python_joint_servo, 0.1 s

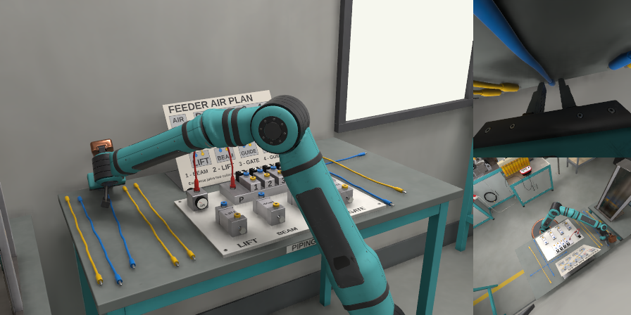R joints -51 21 92 -63 41 86, 738 624 17, 81 8 -58, -10 99 -1, 26. Camera -724 596 623, 90 -27 -35, -29 -96 -3
arm.servo_j([-0.885, 0.372, 1.609, -1.102, 0.708, 1.500])
arm.gripper.move(0.026)

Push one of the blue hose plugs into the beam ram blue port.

arm.servo_j([-0.884, 0.372, 1.611, -1.102, 0.706, 1.502])
